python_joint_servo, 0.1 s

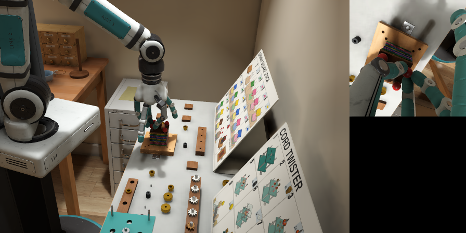R joints -29 -4 131 0 53 -136, 374 180 98, 0 0 -100, -97 26 0, 10, tips 0 -14 146, 89 -29 145, 8 10 147, -7 10 147, -90 -29 145. Torso joints 540. Base. Camera 748 -686 658, -28 82 -49, 94 34 3
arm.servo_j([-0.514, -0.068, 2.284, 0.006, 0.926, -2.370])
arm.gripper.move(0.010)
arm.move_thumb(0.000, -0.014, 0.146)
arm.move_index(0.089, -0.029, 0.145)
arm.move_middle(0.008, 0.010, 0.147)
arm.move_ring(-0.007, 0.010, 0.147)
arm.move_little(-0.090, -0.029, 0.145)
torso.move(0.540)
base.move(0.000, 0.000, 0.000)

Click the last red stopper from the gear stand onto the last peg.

arm.servo_j([-0.515, -0.066, 2.287, 0.006, 0.920, -2.369])
arm.gripper.move(0.000)
arm.move_thumb(0.000, -0.007, 0.143)
arm.move_index(0.089, -0.029, 0.146)
arm.move_middle(0.004, 0.006, 0.144)
arm.move_ring(-0.004, 0.005, 0.144)
arm.move_little(-0.090, -0.029, 0.144)
